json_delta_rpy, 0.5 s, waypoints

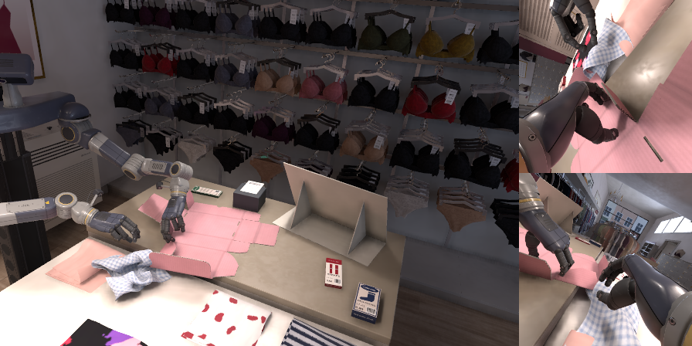R 643 -45 78, 50 30 -81, 84 6 54, 16, tips 15 31 124, 24 63 125, 6 60 124, -10 41 64, -21 39 59. L 697 119 23, 33 1 -95, -10 100 -2, 64, tips 15 -9 124, 23 -93 124, 6 -84 125, -10 -40 66, -21 -39 59. Base. Camera 1460 -783 820, -40 82 -41, 88 46 7

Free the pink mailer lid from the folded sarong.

{"right": {"position": {"x": 36.7, "y": -27.4, "z": 19.0}, "rotation": {"roll": 1.2, "pitch": 13.3, "yaw": 7.0}, "grip": 0.55, "thumb": {"thumb_x": -0.2, "thumb_y": -20.4, "thumb_z": 0.2}, "index": {"index_x": -0.7, "index_y": 19.0, "index_z": 0.3}, "middle": {"middle_x": 0.0, "middle_y": 21.7, "middle_z": 1.0}, "ring": {"ring_x": 0.0, "ring_y": 0.0, "ring_z": 1.7}, "little": {"little_x": 0.4, "little_y": 0.3, "little_z": -0.2}}, "left": {"position": {"x": 0.3, "y": 1.2, "z": -8.4}, "rotation": {"roll": -5.5, "pitch": 0.4, "yaw": 1.0}, "grip": 0.69, "thumb": {"thumb_x": 0.1, "thumb_y": 3.0, "thumb_z": -0.2}, "index": {"index_x": 1.1, "index_y": 6.0, "index_z": 1.9}, "middle": {"middle_x": -0.1, "middle_y": -5.0, "middle_z": 0.9}, "ring": {"ring_x": -0.1, "ring_y": -0.5, "ring_z": -0.5}, "little": {"little_x": 0.2, "little_y": 0.0, "little_z": 0.1}}}
